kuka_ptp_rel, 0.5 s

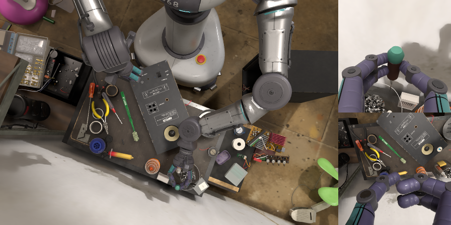R joints 151 3 38 90 -21 -69 -49, 322 -46 379, 0 0 -100, 0 100 0, 0, tips 0 0 96, 8 7 72, -8 7 72. L joints 75 31 75 78 -1 54 17, 537 171 194, 93 13 -33, 14 -99 0, 8, tips 0 10 96, 8 -10 96, -8 -10 97. Torso joints 65. Camera 417 100 989, -8 -3 -100, -36 93 0

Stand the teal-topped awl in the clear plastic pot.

R: PTP_REL {A1 0.08, A2 0.02, A3 0.04, A4 -0.18, A5 0.05, A6 -0.25, A7 -0.05}
L: PTP_REL {A1 -2.71, A2 -1.49, A3 0.83, A4 -4.14, A5 0.42, A6 -2.93, A7 -0.61}
L: GRIP(0.0)
SET_torso({t1 -1.2})
